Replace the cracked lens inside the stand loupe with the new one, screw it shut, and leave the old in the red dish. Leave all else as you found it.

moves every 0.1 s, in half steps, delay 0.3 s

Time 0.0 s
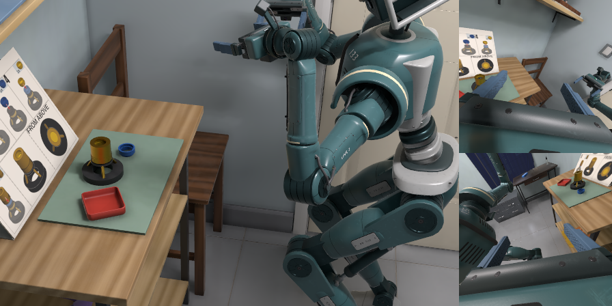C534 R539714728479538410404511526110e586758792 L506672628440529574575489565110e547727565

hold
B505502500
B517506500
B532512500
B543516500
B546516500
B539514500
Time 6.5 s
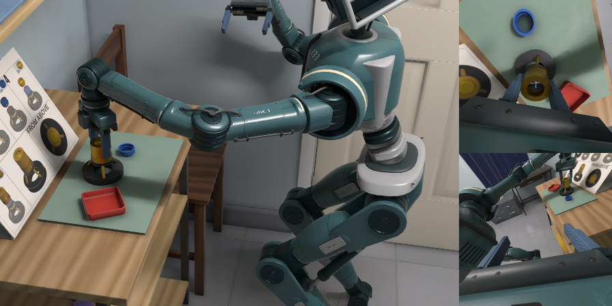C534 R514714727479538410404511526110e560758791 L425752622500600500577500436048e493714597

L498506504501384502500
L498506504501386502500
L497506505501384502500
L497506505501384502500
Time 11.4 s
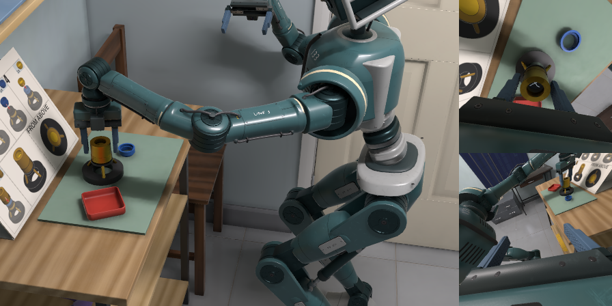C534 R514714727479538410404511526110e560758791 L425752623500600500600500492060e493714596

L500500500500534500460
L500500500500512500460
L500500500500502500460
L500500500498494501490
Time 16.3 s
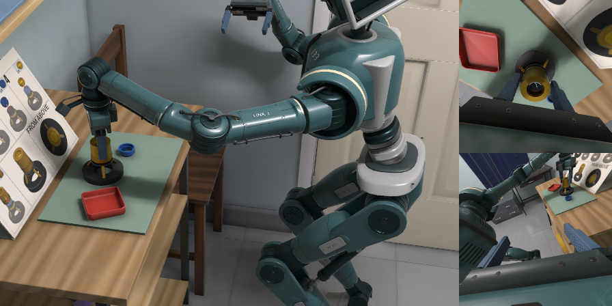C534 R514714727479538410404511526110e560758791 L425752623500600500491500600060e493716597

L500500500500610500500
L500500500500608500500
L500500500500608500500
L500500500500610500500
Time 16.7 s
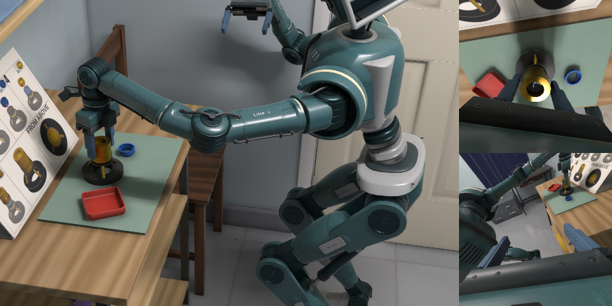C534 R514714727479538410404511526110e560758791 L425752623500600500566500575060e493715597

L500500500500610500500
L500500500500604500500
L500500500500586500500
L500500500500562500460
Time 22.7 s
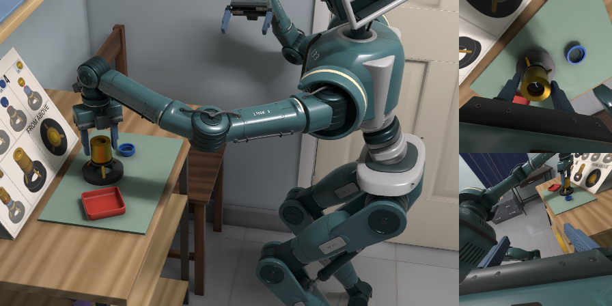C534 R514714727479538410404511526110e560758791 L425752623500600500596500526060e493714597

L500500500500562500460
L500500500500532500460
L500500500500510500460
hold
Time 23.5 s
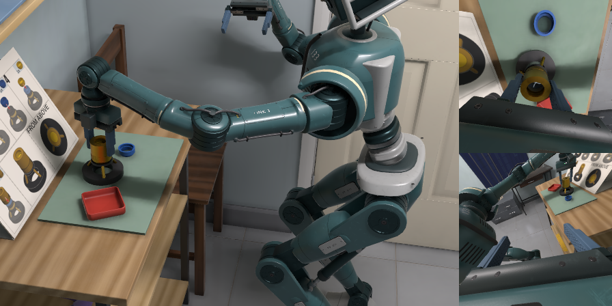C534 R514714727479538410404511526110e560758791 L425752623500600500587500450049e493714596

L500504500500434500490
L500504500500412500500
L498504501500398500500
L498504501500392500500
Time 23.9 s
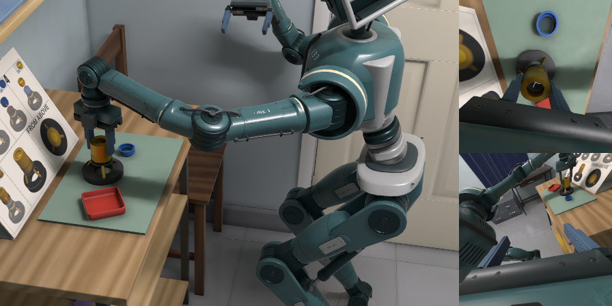C534 R514714727479538410404511526110e560758791 L425752623500600500594500466049e493714597

L500504500500390500500
L500504500500392500500
L500504500500392500500
L498504501500392500500
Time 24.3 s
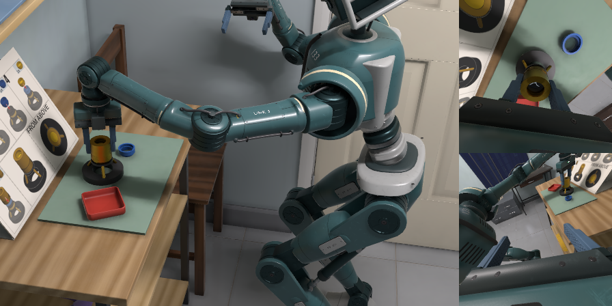C534 R514714727479538410404511526110e560758791 L425752623500600500592500540049e493714597

L498504501500390500500
L498504501501390502500
L500504500501392502500
L500504500500392500500
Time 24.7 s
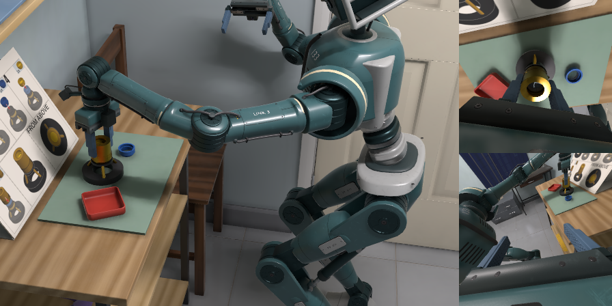C534 R514714727479538410404511526110e560758791 L425751623500600500535500594049e493715597

L498504501502392499500
L498504501503392500500
L498504501501390502500
L500504500500390500500
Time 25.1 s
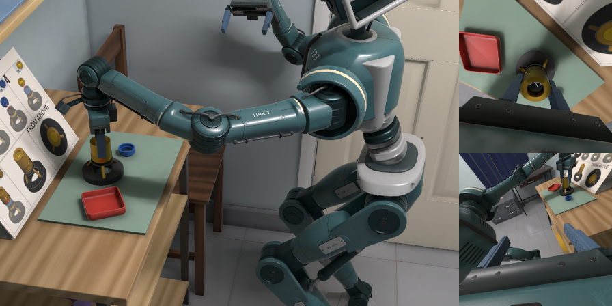C534 R514714727479538410404511526110e560758791 L425751623500600499456500590049e493716597

L500504500500392500500
L498504501500392500500
L498504501501392502500
L500504500501390502500
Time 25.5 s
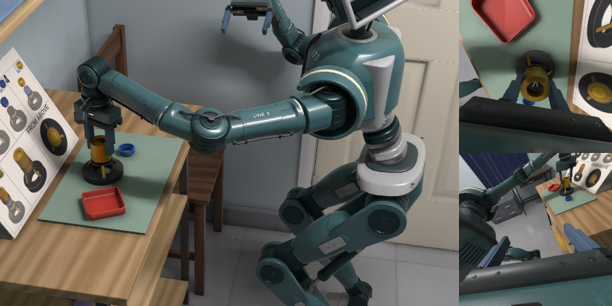C534 R514714727479538410404511526110e560758791 L425751623500600500404500529049e492717598

L500504500500394500500
L500504500500414500500
L500504500500438500500
L499500498500466500500
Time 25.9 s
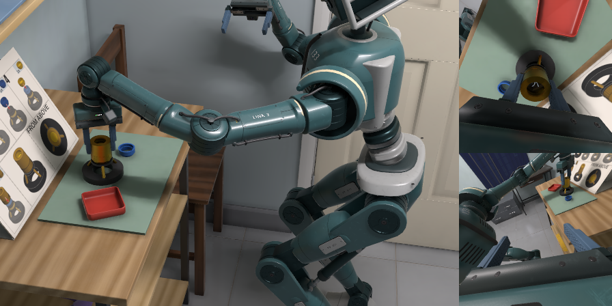C534 R514714727479538410404511526110e560758791 L425751623500600500413500451049e492718598

L498496501
hold
L500496500
hold
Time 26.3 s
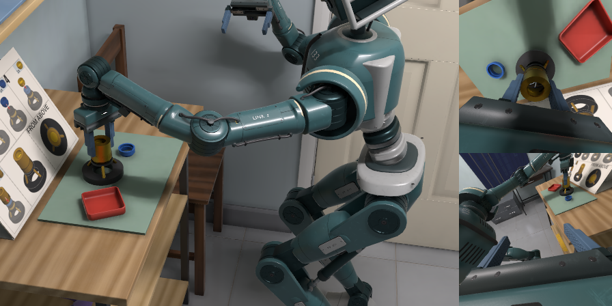C534 R514714727479538410404511526110e560758791 L425751623500600500438500422049e492718598

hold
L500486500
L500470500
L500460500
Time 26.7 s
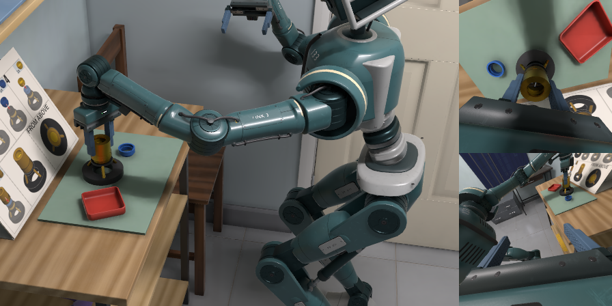C534 R514714727479538410404511526110e560758791 L425751623500600500438500422049e492718598

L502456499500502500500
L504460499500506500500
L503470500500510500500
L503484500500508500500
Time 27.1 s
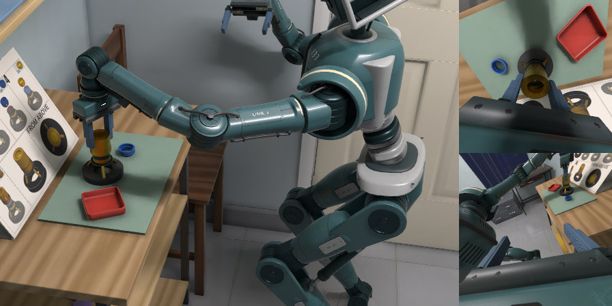C534 R514714727479538410404511526110e560758791 L425743623500600500437500422050e491714600

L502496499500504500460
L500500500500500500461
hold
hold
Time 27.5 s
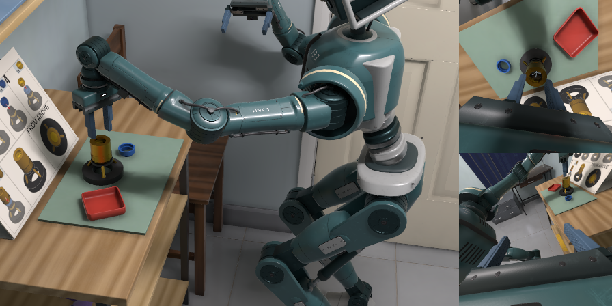C534 R514714727479538410404511526110e560758791 L426739623500600500433500426036e491712600

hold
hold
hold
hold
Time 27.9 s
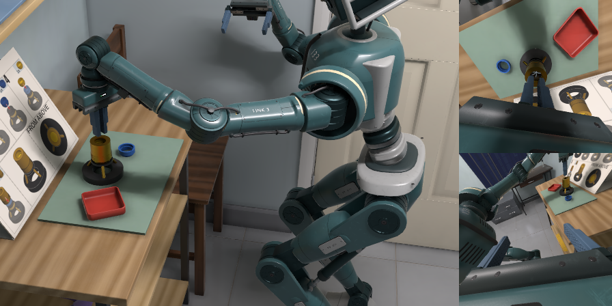C534 R514714727479538410404511526110e560758791 L426739623500600500434500425000e491711601

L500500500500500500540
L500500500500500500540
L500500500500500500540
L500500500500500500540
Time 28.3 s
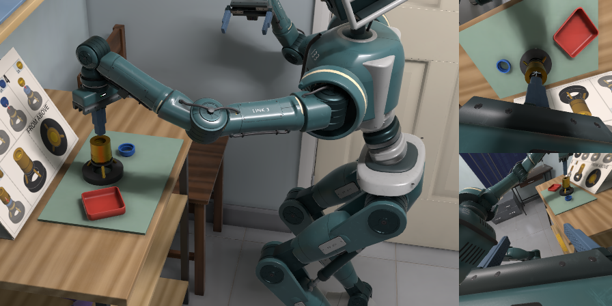C534 R514714727479538410404511526110e560758791 L426739623500600500434500425002e491711601

L500500500500500500540
L500500500500500500540
L500500500500500500534
hold
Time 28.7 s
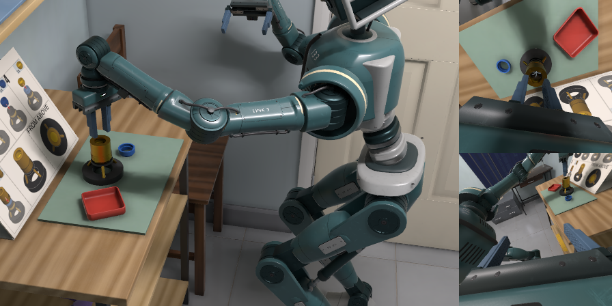C534 R514714727479538410404511526110e560758791 L426739623500600500434500425038e491711601

hold
hold
hold
hold
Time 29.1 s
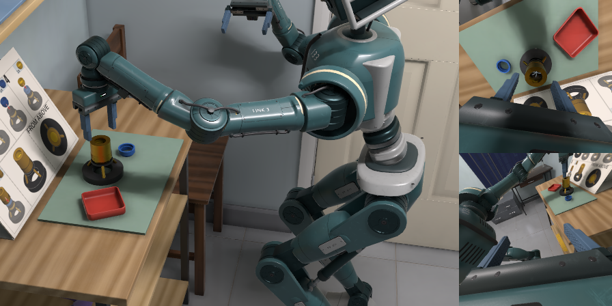C534 R514714727479538410404511526110e560758791 L426739623500600500434500425072e491711601

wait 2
L497516500500506500500
L496532501500512500500
L496546501500516500500
L498548501500518500488
L500542500500516500500
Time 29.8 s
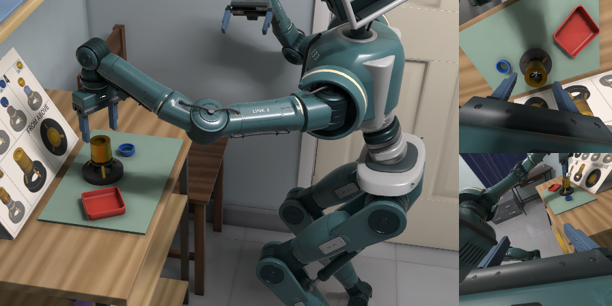C534 R514714727479538410404511526110e560758791 L425742623500600500430500428072e491713600

L500528500500510500500
L500514500
L500504500500502500500
hold
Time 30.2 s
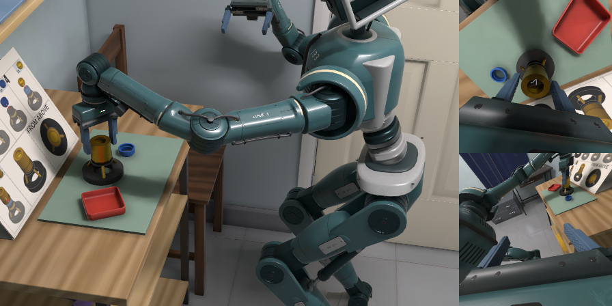C534 R514714727479538410404511526110e560758791 L425751623500600500423500436060e492717598

hold
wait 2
L500500500500500500460
L500500500500500500460
L500500500500500500460
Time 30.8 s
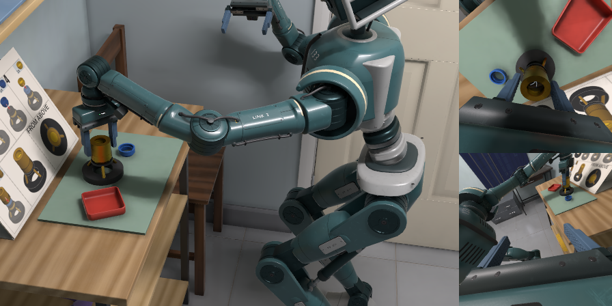C534 R514714727479538410404511526110e560758791 L425751623500600500422500437060e492718598

L500500500500500500460
L500500500500500500490
L500500500500500500490
L500502500500508500490
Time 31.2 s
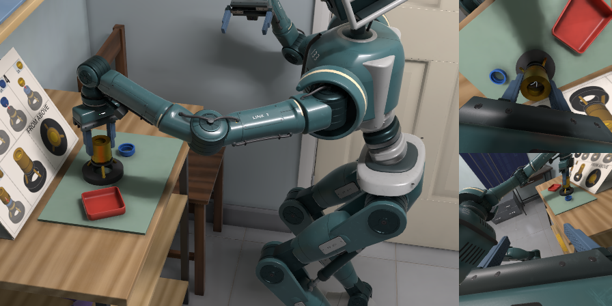C534 R514714727479538410404511526110e560758791 L425751623500600500422500437050e492718598

L500504500500526500500
L500504500500542500500
L500504500500554500500
L500504500500530500500
L498504501500482500500
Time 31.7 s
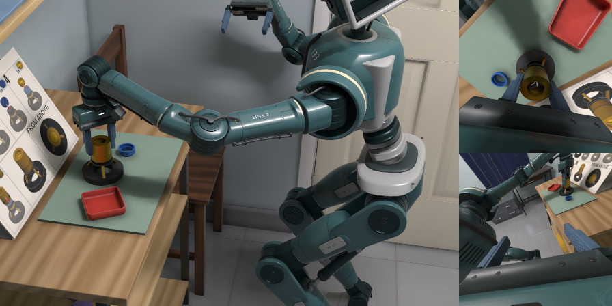C534 R514714727479538410404511526110e560758791 L425751623500600500413500452050e492717598

L498504501500444500500
L500504500500426500500
L500502500500436500500
L500498500500466500500
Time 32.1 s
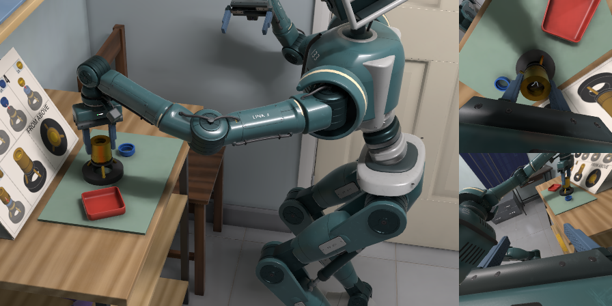C534 R514714727479538410404511526110e560758791 L425751623500600500415500447050e492718598

L498496501
hold
L500498500
hold
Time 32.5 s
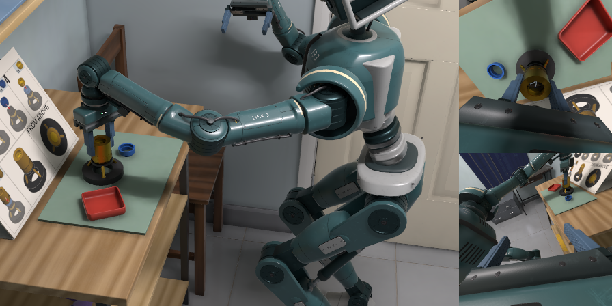C534 R514714727479538410404511526110e560758791 L425751623500600500435500424050e492718599

hold
L500484500
L500468500
L501458502
L501456502
L503460500500506500500
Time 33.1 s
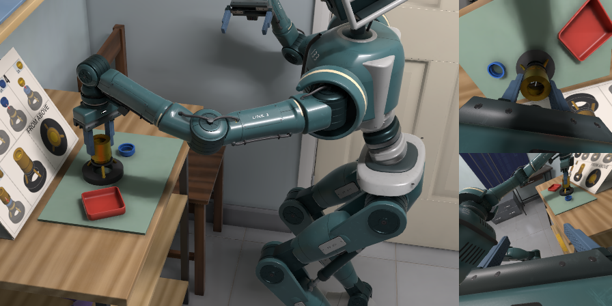C534 R514714727479538410404511526110e560758791 L425749623500600500435500424050e492716599

L504468499500512500500
L503482497
hold
hold
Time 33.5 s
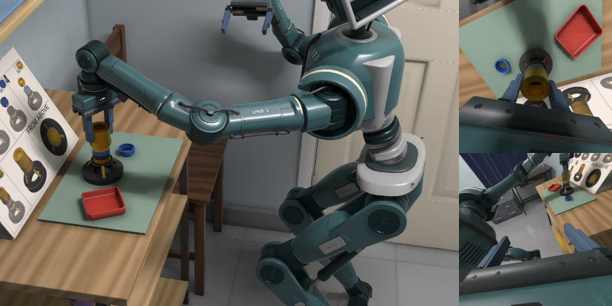C534 R514714727479538410404511526110e560758791 L425740623500600500432500426050e491711601

hold
L517494499500518500500e511498478
L540490498500538500500e523494453
L570490494498558501500e540486423
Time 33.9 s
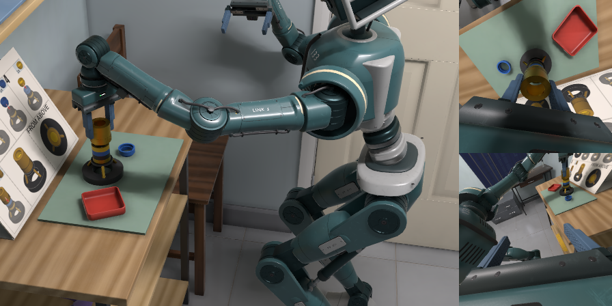C534 R514714727479538410404511526110e560758791 L426738623500600500431500428050e491711601

L593498493499574498500e556482410
L593514493500588497500e555488419
L579534495500598497500e548504435
L554558497500600497500e534516456
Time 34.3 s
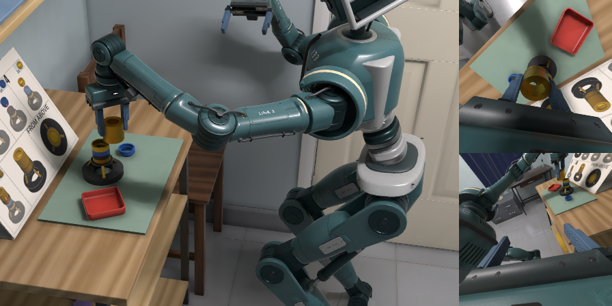C534 R514714727479538410404511526110e560758791 L439737622499600499408499462050e499708586

L533578499500598497500
L514586501499586498500
L504582499500568500500
L500564500500544500500
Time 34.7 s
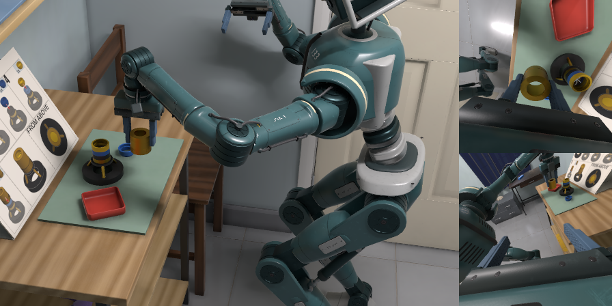C534 R514715727479538410404511526110e560758791 L452748622500600500406500534050e507712575

L499544498500524500500
L500528500
L500520500
L500510500500500500500
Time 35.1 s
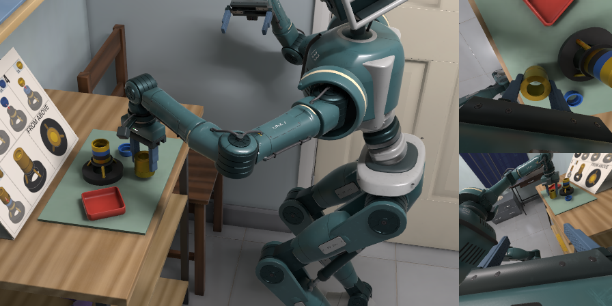C534 R514714727479538410404511526110e560758791 L452762621500600500424500565050e509716574

hold
hold
L501510502500500500516
hold
hold
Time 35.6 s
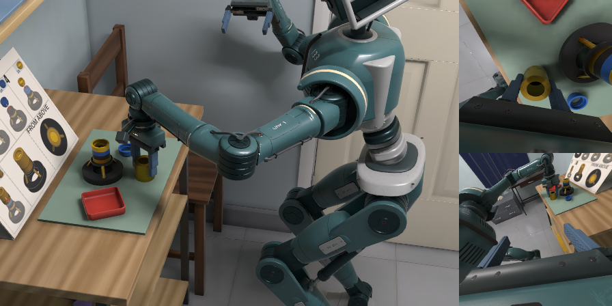C534 R514714727479538410404511526110e560758791 L452764621500600500425500566050e509717573

hold
hold
hold
L499490498
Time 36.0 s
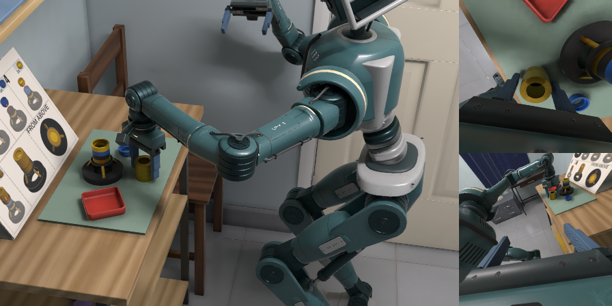C534 R514714727479538410404511526110e560758791 L453765622500600500425500566066e509717573

L500472500
L500456500
L498444501500504503500
L484434500497522513494
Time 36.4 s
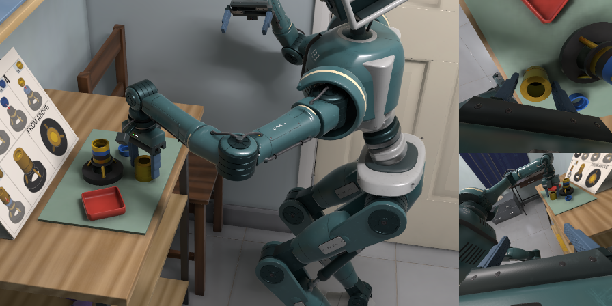C534 R514714727479538410404511526110e560758791 L453763621500600500425500566066e509716573

L462424501493546529500
L432424502489564540500
L404434504483572545500e487476516
L399450506479566541500
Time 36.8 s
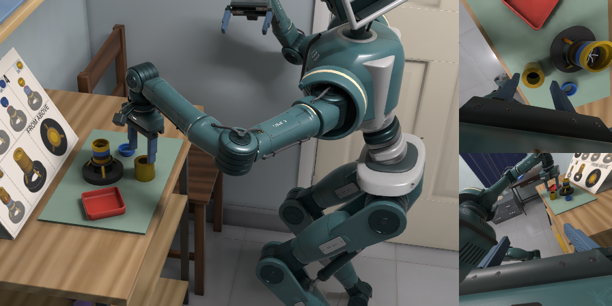C534 R514714727479538410404511526110e560758791 L448749622489599499438494578060e508713574

L411464506480554535500
L437484502483538527500
L464504501487524519500
L486518501493512511500
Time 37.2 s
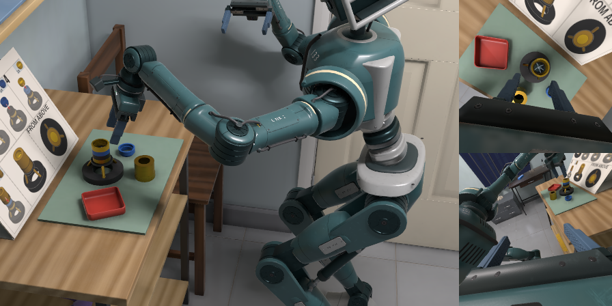C534 R514714727479538410404511526110e560758791 L429737623460592498484494598060e505709578

L496522501498504504500
L499518498
L500510500500500500500
hold
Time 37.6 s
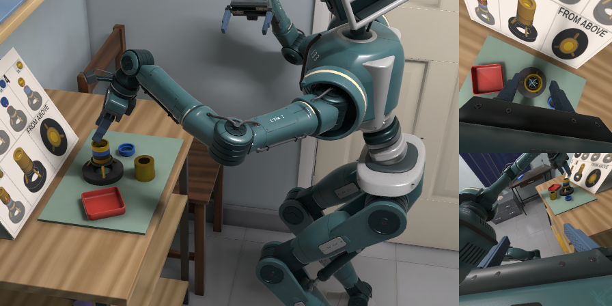C534 R514714727479538410404511526110e560758791 L424739623452587498496500600060e505711578

hold
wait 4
L500514500
L500528500500500500494
L500532500
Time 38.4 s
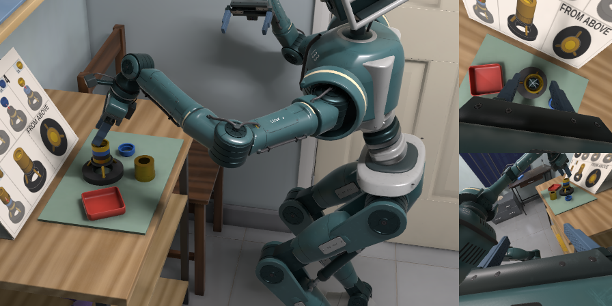C534 R514714727479538410404511526110e560758791 L424741623452587498496500600060e506711577

L500526500
L500516500
hold
hold
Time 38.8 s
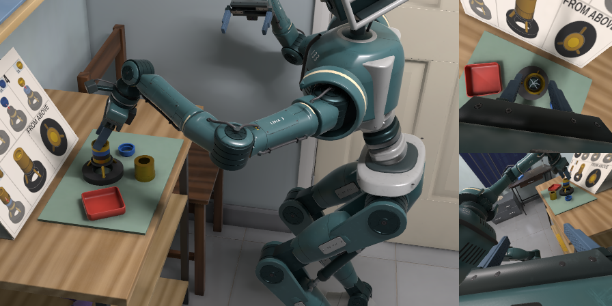C534 R514714727479538410404511526110e560758791 L424746623452588498496500600054e506713576

L500500500500500500460
L500500500500500500460
L500500500500500500460
L500500500500500500460
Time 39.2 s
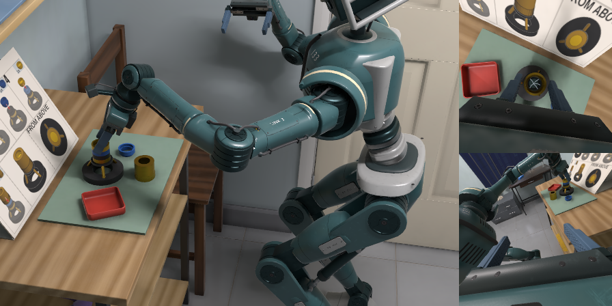C534 R514714727479538410404511526110e560758791 L424747623452588498496500600052e506713576

L500498500500500500490
L500490500500500500490
L501480502500500500490
L500472503
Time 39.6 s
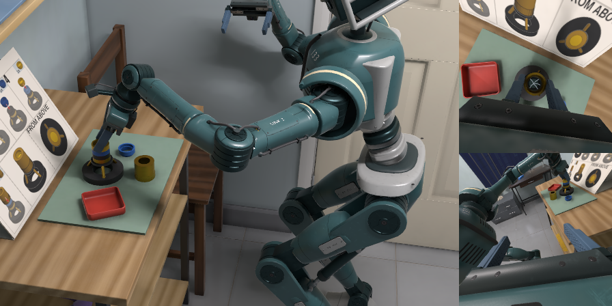C534 R514714727479538410404511526110e560758791 L424747623452588498496500600042e506713576

L498472504
L500482503
hold
hold
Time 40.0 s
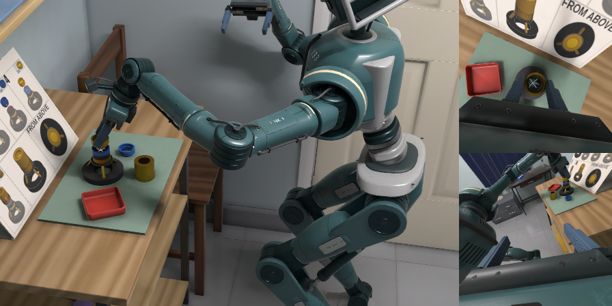C534 R514714727479538410404511526110e560758791 L424742623452588498496500600042e505712577

hold
L497494515500502500500
L495490535
L491504564498504501500
L486526587498504501500
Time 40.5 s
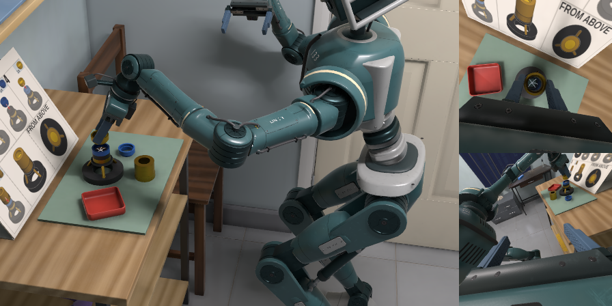C534 R514714727479538410404511526110e560758791 L424741624452588498496500600042e505711578

L483550592500504500500
L483564586500504500500e468514549
L488576561501504502500e478518536
L495580535
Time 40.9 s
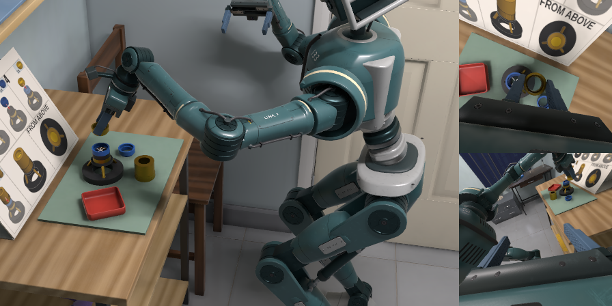C534 R514714727479538410404511526110e560758791 L421744639451587499498500600042e497712588

L499566514500502500500
L499540506
L500528500
L499520498
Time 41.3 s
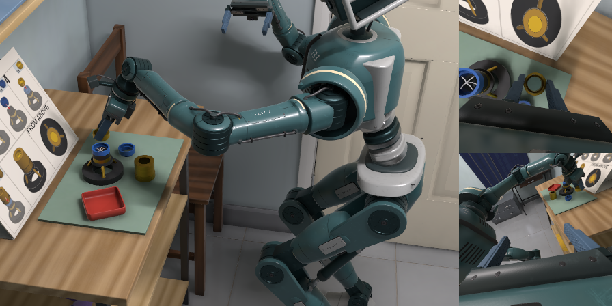C534 R514714727479538410404511526110e560758791 L419761650451587500501500600042e494717593

L500510497
hold
hold
hold
